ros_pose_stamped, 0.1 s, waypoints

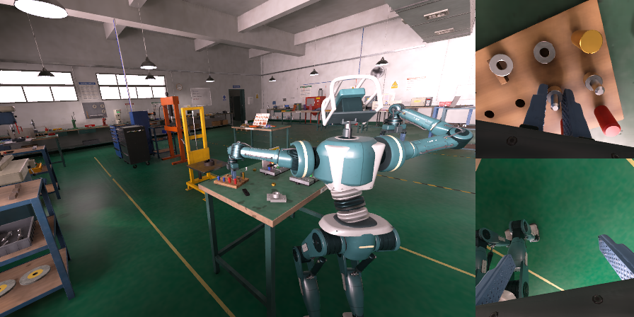R 269 -419 266, 0 0 -100, 0 -100 0, 110. L 475 547 36, 0 0 -100, -95 -31 0, 20. Base. Camera -877 536 568, 96 -2 -27, -4 -100 -6
right_pose: {position: {x: 0.2691, y: -0.4192, z: 0.2662}, orientation: {x: 1.000, y: 0.000, z: 0.000, w: 0.000}}
right_gripper: {position: 0.1100}
left_pose: {position: {x: 0.4755, y: 0.5468, z: 0.0359}, orientation: {x: 0.809, y: -0.588, z: 0.001, w: 0.001}}
left_gripper: {position: 0.0197}
base: {forward: 0.0000, left: 0.0000, turn_left: 0.000}

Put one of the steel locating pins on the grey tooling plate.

left_pose: {position: {x: 0.4753, y: 0.5470, z: 0.0357}, orientation: {x: 0.811, y: -0.584, z: -0.001, w: 0.000}}
left_gripper: {position: 0.0000}
base: {forward: 0.0001, left: 0.0000, turn_left: 0.000}
